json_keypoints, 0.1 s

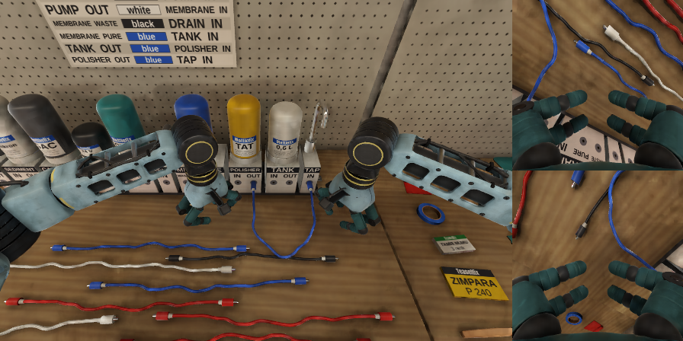R 445 -195 100, 0 0 -100, 82 58 0, 24, tips 19 -20 109, 19 20 109, -19 20 109, -19 -20 109. L 457 102 97, 1 -1 -100, -57 82 -1, 23, tips 19 20 109, 19 -20 109, -19 -20 109, -19 20 109. Base. Head 0 45. Camera 135 -1 567, 71 0 -71, 0 -100 0
{"right": {"points": [445.1, -194.1, 219.8, 427.3, -207.4, 99.8, 463.4, -182.0, 99.8], "thumb": [18.6, -20.2, 109.3], "index": [18.6, 20.2, 108.7], "middle": [-18.6, 20.2, 108.9], "ring": [-18.6, -20.1, 108.9]}, "left": {"points": [455.7, 102.6, 217.1, 445.0, 119.6, 96.9, 469.5, 84.1, 97.4], "thumb": [18.6, 19.7, 109.0], "index": [18.6, -19.7, 109.1], "middle": [-18.6, -19.8, 109.2], "ring": [-18.6, 20.1, 109.2]}, "base": [0.0, 0.0, 0.000], "head": [-0.001, 0.785]}

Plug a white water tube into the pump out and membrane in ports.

{"right": {"points": [430.2, -184.4, 213.2, 410.9, -195.4, 93.4, 447.6, -174.5, 93.0], "thumb": [18.6, -19.2, 109.3], "index": [18.6, 19.2, 108.7], "middle": [-18.6, 19.2, 108.9], "ring": [-18.6, -19.1, 108.9]}, "left": {"points": [437.7, 145.1, 215.6, 423.3, 159.7, 95.5, 453.1, 129.6, 95.8], "thumb": [18.6, 19.3, 109.1], "index": [18.6, -19.1, 109.2], "middle": [-18.6, -19.6, 109.1], "ring": [-18.6, 20.5, 109.1]}, "head": [0.000, 0.782]}
